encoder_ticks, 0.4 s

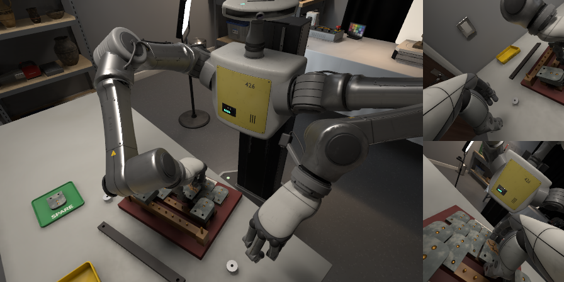R joints 117 19 -120 72 -16 90 39, 481 73 53, -6 -2 -100, -99 -13 6, 52, tips 13 18 134, 26 86 136, 7 86 135, -11 45 62. L joints 128 101 -122 139 77 -50 53, 527 330 127, 0 0 -100, -97 23 0, 35, tips 14 -25 134, 25 -76 135, 7 -77 135, -11 -43 71. Torso joints 557. Base. Camera 772 408 589, -58 -50 -64, -63 78 -4
3379,2262,677,2868,1870,3077,2489,52,13,18,134,26,86,136,7,86,135,-11,45,62,3504,3194,657,3626,2927,1474,2656,35,14,-25,134,25,-76,135,7,-77,135,-11,-43,71,557,0,0,2048

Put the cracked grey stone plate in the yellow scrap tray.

3385,2266,681,2867,1872,3084,2491,37,13,24,133,25,83,135,7,83,135,-11,45,62,3504,3194,657,3626,2927,1474,2656,36,15,-25,134,25,-76,135,7,-77,135,-11,-43,71,557,0,0,2048
